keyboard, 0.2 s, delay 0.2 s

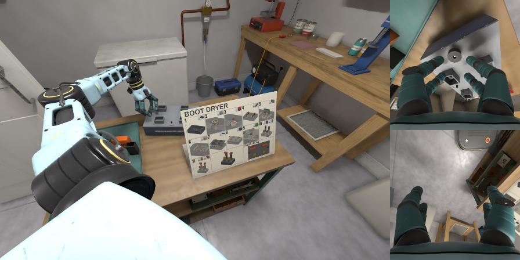R 414 288 -9, 0 100 0, -74 0 67, 112, tips 19 -66 131, 19 66 131, -19 66 131, -19 -66 131. L -235 489 573, 23 97 -13, 48 0 88, 39, tips 19 27 131, 19 -27 131, -19 -27 131, -19 27 131. Base. Head 42 48. Camera 602, 0 75 67, 100 0 0

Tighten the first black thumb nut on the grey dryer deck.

L> w3 q8
